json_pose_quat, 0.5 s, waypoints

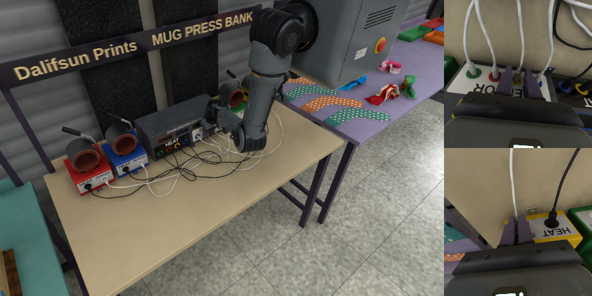R 470 -253 851, 24 0 -97, 0 100 0, 10. L 470 175 849, 35 0 -93, 0 100 0, 26. Base. Camera -450 789 1730, 59 -46 -66, -61 -80 0
{"right": {"position": [0.470, -0.253, 0.851], "rotation": [0.123, -0.001, 0.992, 0.000], "gripper": 0.010}, "left": {"position": [0.470, 0.175, 0.849], "rotation": [0.180, 0.000, 0.984, 0.002], "gripper": 0.026}, "base": [0.000, 0.000, 0.000]}

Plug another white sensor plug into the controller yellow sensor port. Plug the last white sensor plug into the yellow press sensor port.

{"right": {"position": [0.483, -0.254, 0.856], "rotation": [0.132, 0.001, 0.991, 0.000], "gripper": 0.000}, "left": {"position": [0.473, 0.175, 0.850], "rotation": [0.181, 0.000, 0.983, 0.002]}}
